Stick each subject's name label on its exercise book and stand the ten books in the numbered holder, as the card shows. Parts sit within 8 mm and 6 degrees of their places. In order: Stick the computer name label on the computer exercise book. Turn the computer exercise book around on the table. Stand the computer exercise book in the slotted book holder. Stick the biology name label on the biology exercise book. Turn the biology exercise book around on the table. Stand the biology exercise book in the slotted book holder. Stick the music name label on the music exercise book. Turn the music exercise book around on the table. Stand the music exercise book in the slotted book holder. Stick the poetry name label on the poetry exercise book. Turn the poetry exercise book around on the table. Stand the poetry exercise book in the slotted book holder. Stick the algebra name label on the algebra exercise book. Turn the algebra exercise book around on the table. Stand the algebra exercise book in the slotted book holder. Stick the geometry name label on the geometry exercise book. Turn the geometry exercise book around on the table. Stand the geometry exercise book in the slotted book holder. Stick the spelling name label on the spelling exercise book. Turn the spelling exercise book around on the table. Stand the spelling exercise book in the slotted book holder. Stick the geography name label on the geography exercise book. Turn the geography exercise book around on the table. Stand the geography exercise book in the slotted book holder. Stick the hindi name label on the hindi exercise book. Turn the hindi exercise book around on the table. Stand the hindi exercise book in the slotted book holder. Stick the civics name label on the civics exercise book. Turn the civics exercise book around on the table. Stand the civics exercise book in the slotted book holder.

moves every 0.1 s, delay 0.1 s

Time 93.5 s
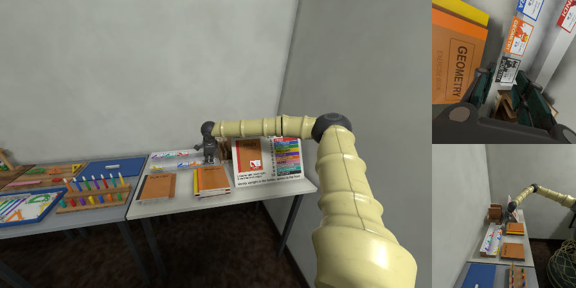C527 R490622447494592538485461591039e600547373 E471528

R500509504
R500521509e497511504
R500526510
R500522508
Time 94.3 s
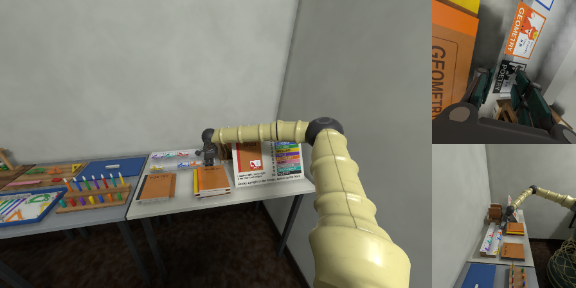C527 R490634452494592538485462591039e597552376 E471528

R499496504
R499494503498500500500
R500494502492500499500
R500494502487500498500e488501505
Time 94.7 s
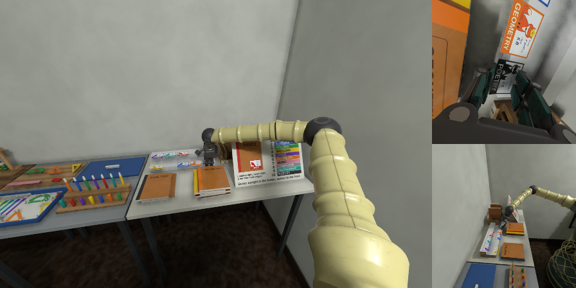C527 R490633454494593537485463591039e596551376 E471528

R499496502490500498500
R499498500
hold
R500499499500500500476
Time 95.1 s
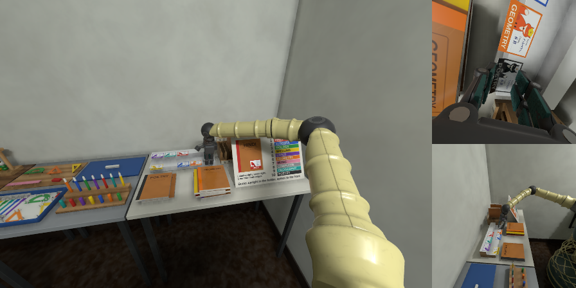C527 R490632455496597524484475596038e592551378 E471528

hold
R500500500
hold
hold
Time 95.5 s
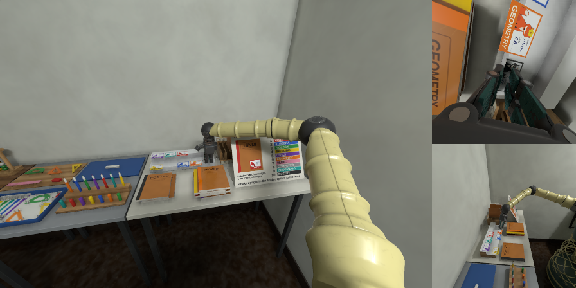C527 R490631455496597524484475596015e592551378 E471528

R500502498494500498500
R500502496487500497485
R499502498485500498500
R499502500488500498500
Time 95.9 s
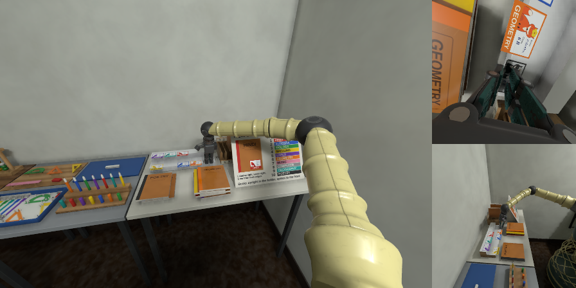C527 R490633454498599515484485597011e589552379 E471528

R500501500493500499500
hold
hold
R500499499501500495500
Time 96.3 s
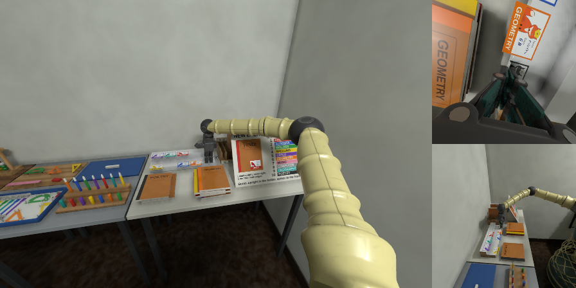C527 R490633454499600503483497599000e584552381 E471528

R499497499502500490500
R498495499502500487500e479492504
R498493499502500488500
R498490499502500491500
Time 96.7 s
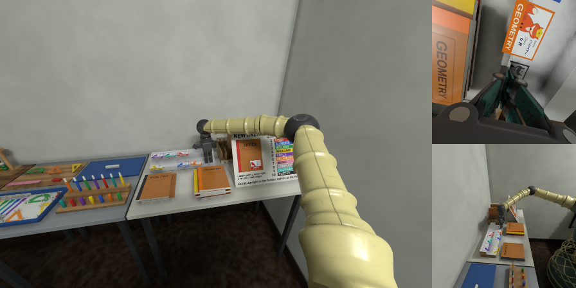C527 R490633454511599505483497599000e579550382 E471528

R497487499501500495500
R499478500500500501500
R501471500499500505500
R502479499499500505500
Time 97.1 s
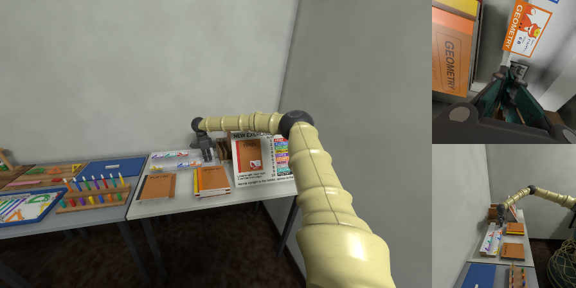C527 R489627454518598506483497599000e575546382 E471528

R500493499
hold
hold
R494485494499499501500e501499499
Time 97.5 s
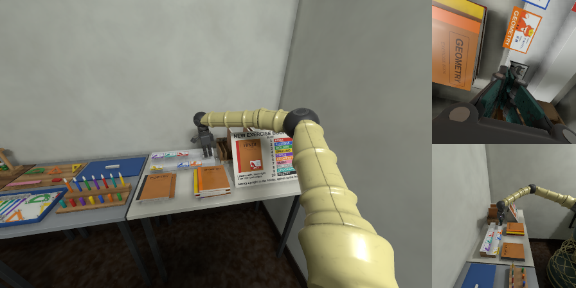C527 R489621454513599505483497599000e577545381 E471528

R486473487497497503500
R474474474494495506500
R463482461491494509500e497499501
R457492457490496509500e493504503
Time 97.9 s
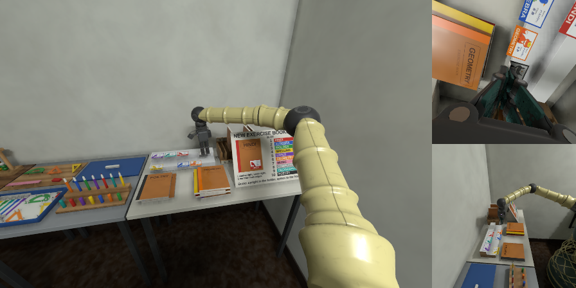C527 R483613448508600501479500598000e577542380 E471528

R455498459491500509500e489504504
R454500459493508507500e486500503
R455501459496514505500e484498503
R455503459500516503500e482495502
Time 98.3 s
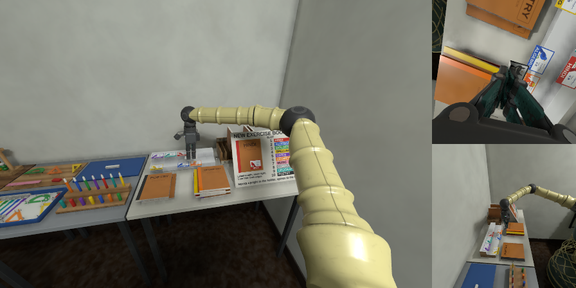C527 R464611431496599490480509598000e573543381 E471528

R455505459503514501500e478490501
R455506458510507500500e474485499
R456508457516499499500e470480497
R461515458521493498500e466478496
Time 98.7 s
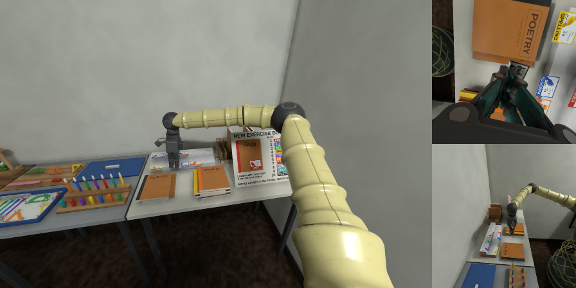C527 R445613413493600497498503600000e563538382 E471528

R468521463523490497500e463479495
R481525475518492498500e472489497
R492524488511496499500e484499500
R498514497
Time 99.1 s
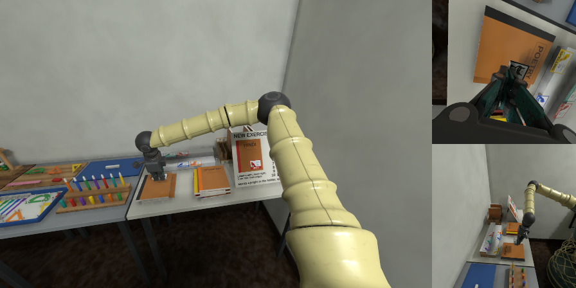C527 R431621398496596527486473595000e549530380 E471528

R500505499
hold
hold
hold
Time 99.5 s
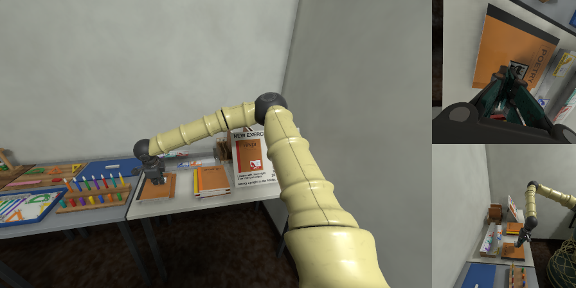C527 R430625397495595530485469594000e547531381 E471528

hold
R500500500
R500501501
hold
hold
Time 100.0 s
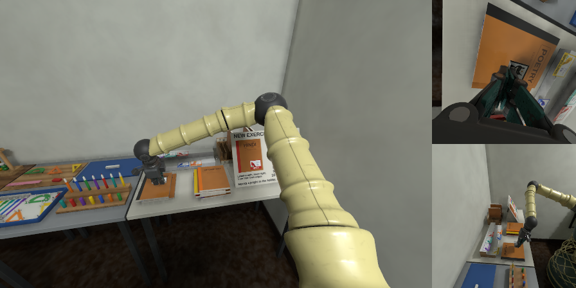C527 R430625398495595530485470594000e547531381 E471528

hold
R500506497502501500500
R500512495503501501500
R500513493499501500500
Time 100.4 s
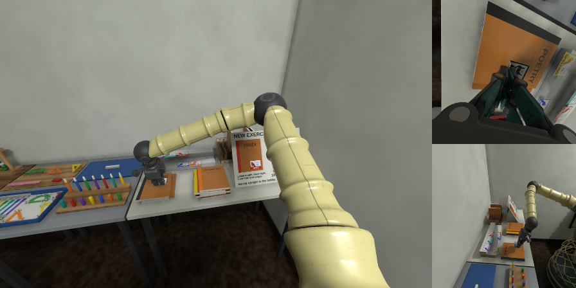C527 R430627397496595532486468594000e546531381 E471528

R500511491494501499500
R501510492488500498500e501515505
R501510493483500497500e502521507
R500510497482500498500
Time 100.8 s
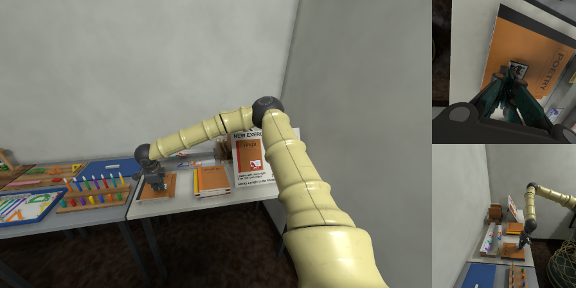C527 R431632394498598520486480597000e546535382 E471528

R499511499484500498500
R499510499488500498500
R500508499492500499500
R501508499495500500500
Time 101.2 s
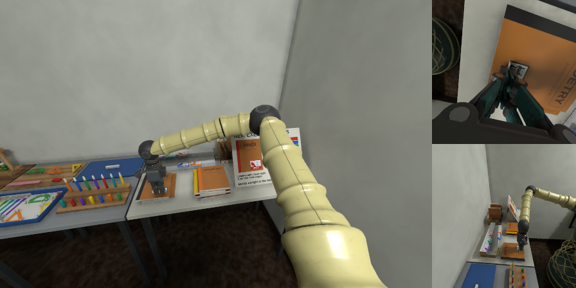C527 R430636393501600499486501599000e545543384 E471528

R501510499497500500508
hold
R501510499
hold
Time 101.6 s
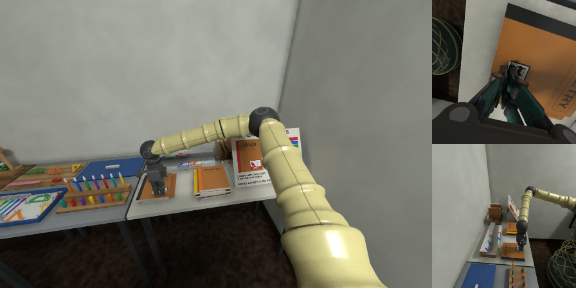C527 R431637393500600496486504599003e545544385 E471528

hold
hold
hold
R500500500
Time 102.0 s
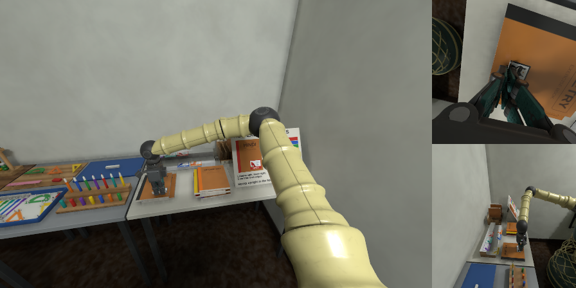C527 R431637393500600496486504599003e545544385 E471528

R500495500501500500540
R499488502503500500540e502493498
R499483504504500500540e502492498
R497487510503500500540e500495499
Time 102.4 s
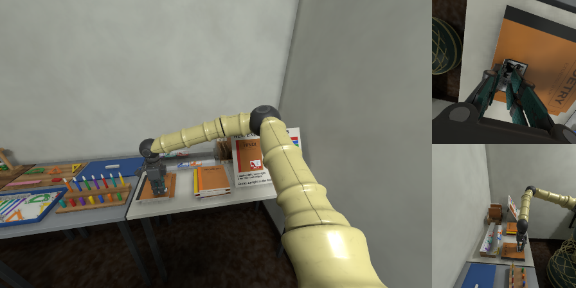C527 R431634394500600498486502599032e545543384 E471528

R496496517501500500540
R496504521500500500540
R497509521500500500536
R498513517
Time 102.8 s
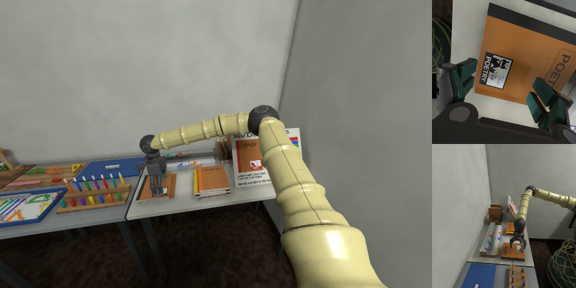C527 R429633401500600499486501599102e544543384 E471528

R498516511e496513503
R499517505
R499516501
R499511500
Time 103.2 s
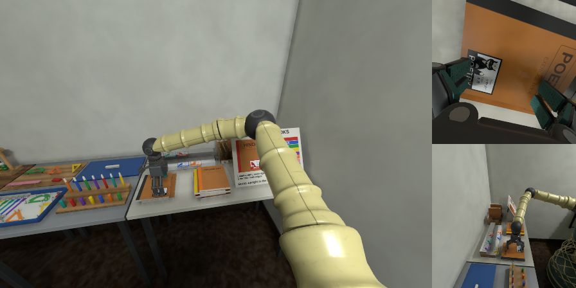C527 R429640405501600499486501599112e542547385 E471528

R500507499501499500500
R503506499500494500500
R507506500500487500500
R512505500500480500500e511507502
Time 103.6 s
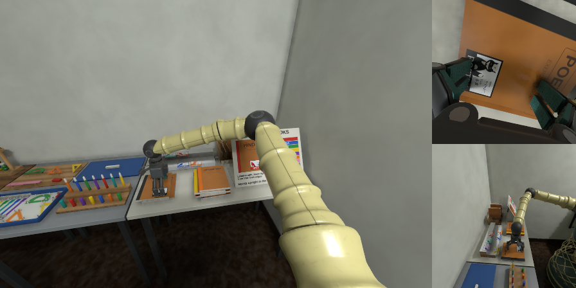C527 R429641405500600500480500598112e542548386 E471528

R514505500500474500500e515508502
R513505500500468500500e513508502
R513505501500465500500e514506501
R511505502500465500500e512506501
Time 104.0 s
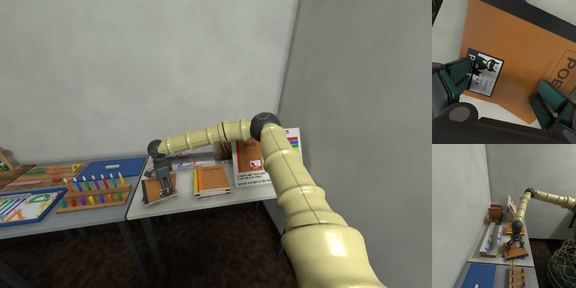C527 R434641406500600500442500582112e547550386 E471528

R509505501500464500500e509509502
R506505501500464500500e506509502
R504505501500464500500e504507501
R501505501500464500500e502507501
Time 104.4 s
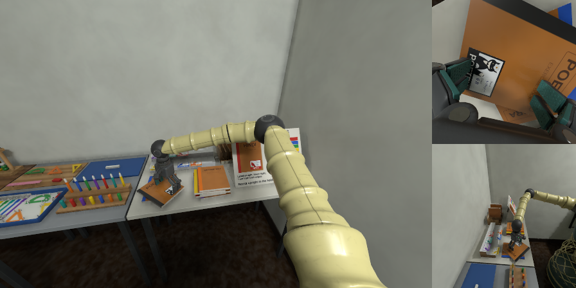C527 R437641406500600500409500541112e552552387 E471528

R500506500500464500500e501506501
R498505499500465500500e499505501
R496505496500465499500e498506501
R495505493500464500500e498506501
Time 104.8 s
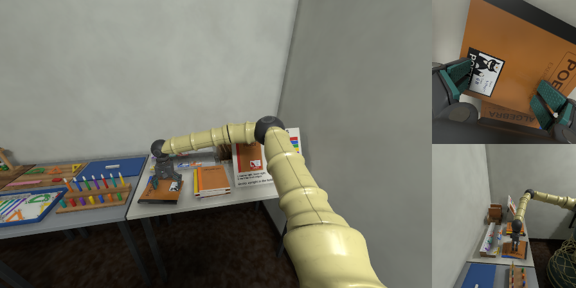C527 R437641406500600500401500489112e552554387 E471528

R495505489500464500500e498505501
R496505485500464500500e498505501
R495505482500465500500e498505501
R496506479500468500500e498505501
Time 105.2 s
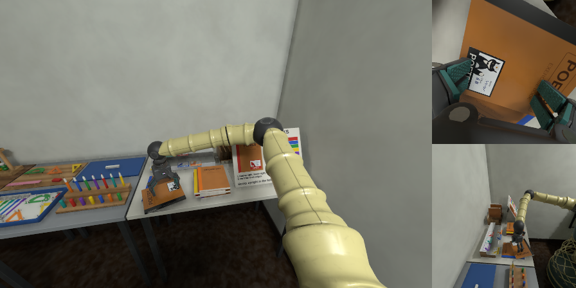C527 R435641401500600500420500440112e551555387 E471528

R498507478500473500500e499505501
R502507476499484500500
R504507477499494500500
R503507485
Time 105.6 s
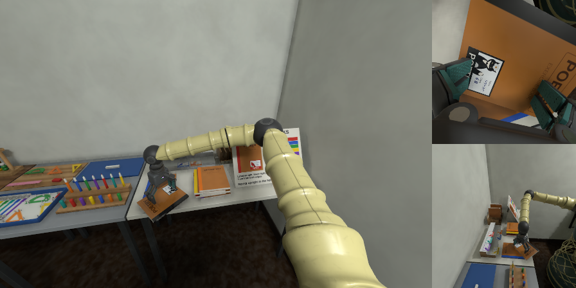C527 R434641392500600501443501418112e551556387 E471528

R501507493499500500500
hold
hold
R499493496500504499500
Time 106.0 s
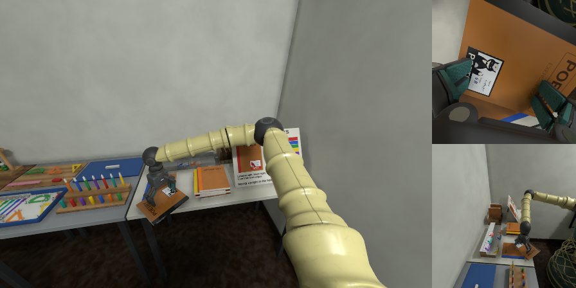C527 R434641390500600501443501418112e551555387 E471528

R497480492501510499492e497488498
R494470486505521497500e490479496
R492470479509532495488e478470493
R489477476511538496500e471467491
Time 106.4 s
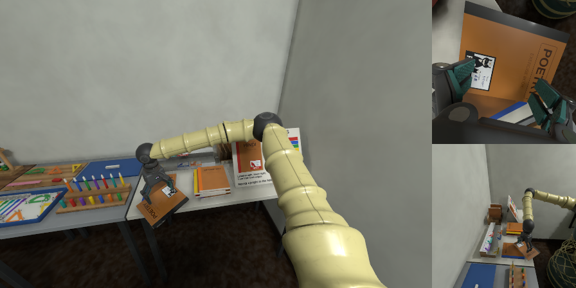C527 R433633385504600505426507434101e549550386 E471528

R489484476513539497494e468469490
R492489476514538497500e465472489
R492492477515538498494e463476488
R492493478517537499500e462477487
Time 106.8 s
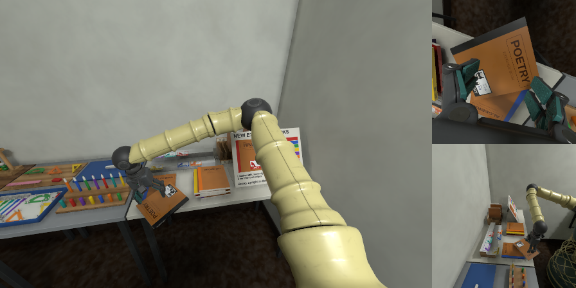C527 R429626375516597519402519488089e535536382 E471528

R493494478519535500495e460478485
R493495479520534501500e459479483
R494497481521533502494e458481481
R495498483523532503500e458482479
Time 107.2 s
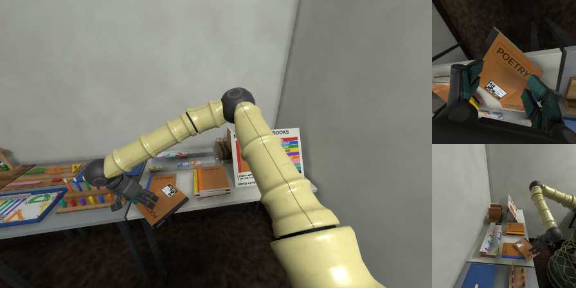C527 R426624366530589534411513544078e518527376 E471528

R496499484524531504495e459484478
R496499484525530506500e459487477
R496501485526529508494e460489476
R496502486527528510500e461491476
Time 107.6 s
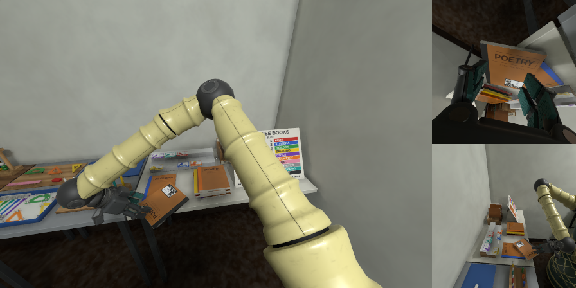C527 R424623359543577548441483579066e500520366 E471528

R496502486528527512493
R497503487528525514500e459480462
R497504487528524515494e461481460
R498505487528523517500e465491467
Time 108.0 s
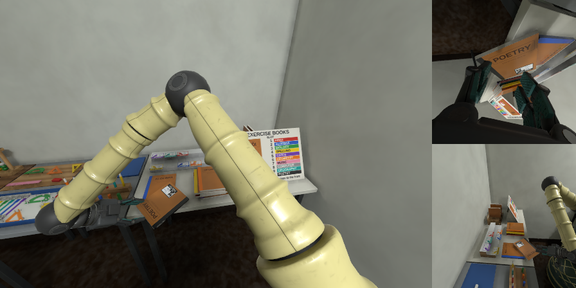C527 R423625353551562559481441579053e483514353 E471528

R498509489529522517500e467500472
R499515492530518515500e463508472
R501521493530515511494e459516472
R502523496524509505500e462521476
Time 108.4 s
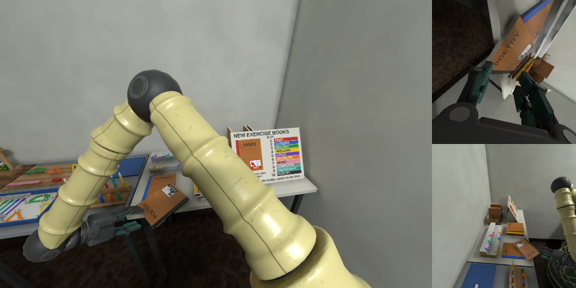C527 R422630349558546567518412545047e467513340 E471528

R503522500516504500500
R503514501508501499500
hold
hold
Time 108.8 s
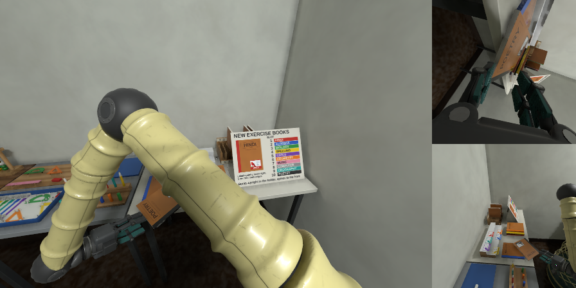C527 R423637349561532572521405524044e454521332 E471528

R500500500
R500501501500500499500
R502506503504501496500
R505512507507501494500
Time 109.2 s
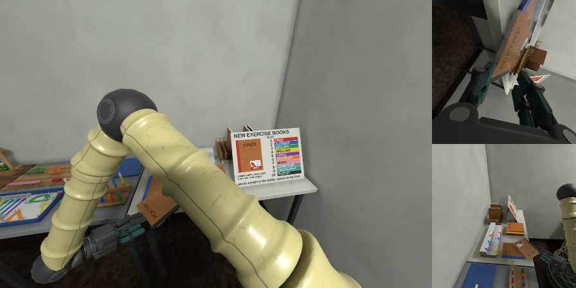C527 R423638349562531572520405524044e454521332 E471528

R509514512506500494500e489517498
R514510517504500496500e498511506
R516507518502500499500e504504508
R514504515501500500460e506500508
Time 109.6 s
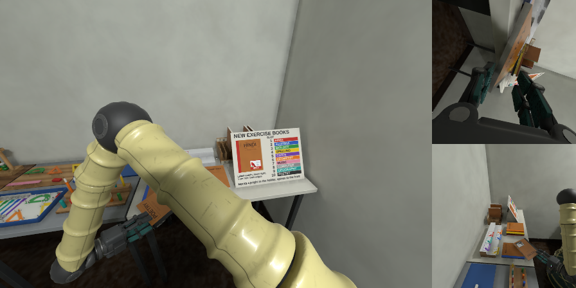C527 R428643355564521574513402516044e450528331 E471528

R507498508500500500460
R501491502500500500460
R499485499
R499482499e507487499
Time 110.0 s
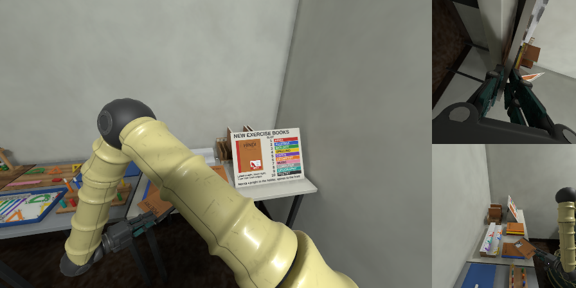C527 R431641358564520574513402515012e452526333 E471528

R500487500
R500495500
hold
hold
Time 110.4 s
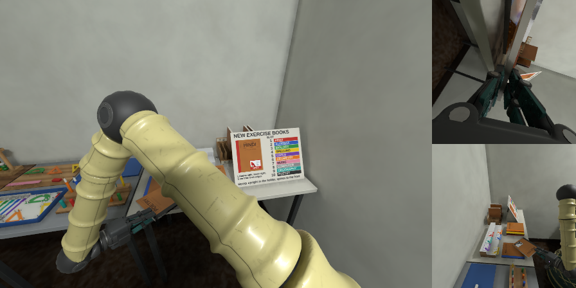C527 R431637358565520574513402515011e454522332 E471528

hold
hold
hold
R505485505500498502500
R511470511502497503500e520470500
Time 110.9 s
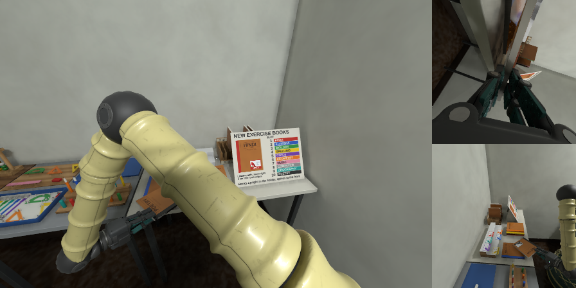C527 R431636358564519574513402515011e454522332 E471528

R520461520504495505500e529462502
R527460530508494505500e531460500
R532462535510493506500e532462499
R534465536511493507500e533465500
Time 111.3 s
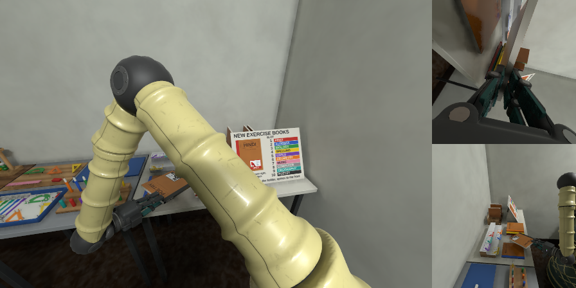C527 R440620368556518581520402509010e465507332 E471528

R535467537512493507500e533469500
R534469538512492507500e532473500
R535470538511492507500e533475500
R537470538511492507500e534476501
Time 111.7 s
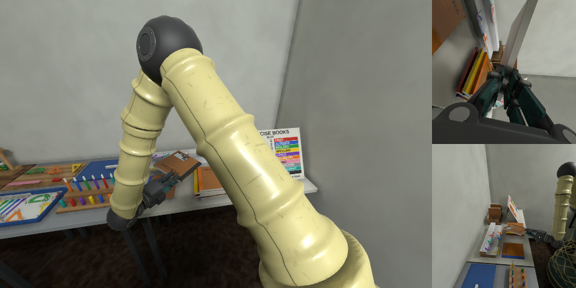C527 R455606385543510590530405497010e480493333 E471528

R539471539511492506500e535479502
R539471539510493505500e537481503
R539471539508495505500e539481503
R539470539506496504500e542480502
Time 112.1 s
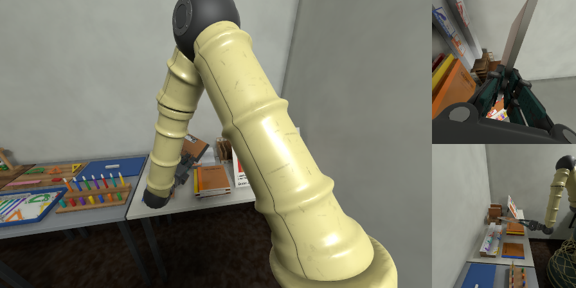C527 R472593402532501595539409488010e497483333 E471528

R538470539503496503500
R538471539500497502500
R537470538498499500500
R537470538495501499500e550483491
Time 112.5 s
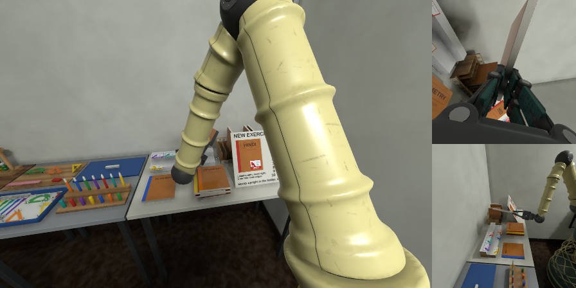C527 R489581418526501597543411489010e517474333 E471528

R538472537491503497500e552483488
R540472537487504495500e546484484
R539470537482506493500
R538469535478507492500
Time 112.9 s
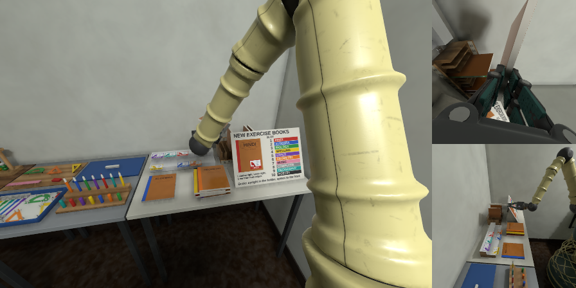C527 R506570434531517594538408505010e538467327 E471528

R537471532477507493500e523490483
R537473530478507495500e523496493
R540475530478508498500e530503503
R543475531479508502500e540510513
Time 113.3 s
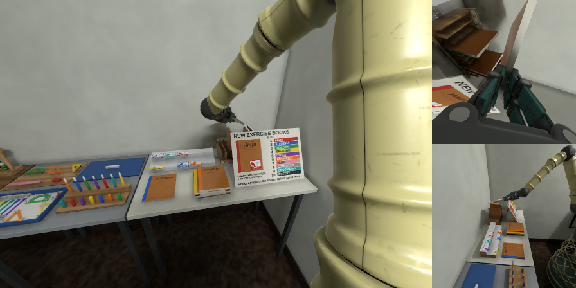C527 R522558448543546578532412535010e550463320 E471528

R547477531480509508500e548517520
R549480531482510512500e550523524
R549484529485513517500e547528526
R548487527488516521500e542530526
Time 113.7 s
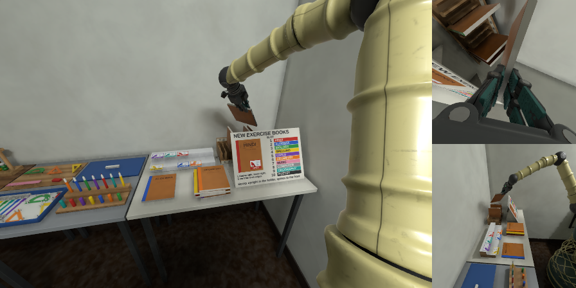C527 R543549461543574552551433554010e570470329 E471528

R546489525491518522500e536531525
R544491523492519523500
R539496521492519521500
R534501519492518518500
